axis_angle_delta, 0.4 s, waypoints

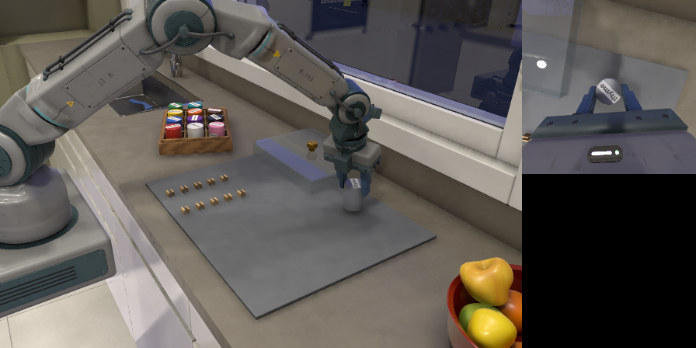R 682 -221 69, 30 9 -95, 28 -96 0, 45. Base. Camera 12 -847 563, 49 74 -46, 83 -56 0

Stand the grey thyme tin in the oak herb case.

position: -0.1 0.5 6.0; rotation: -0.66 -0.73 -0.19 0.1; gripper: 3.5
base: 0.0 0.0 0.0
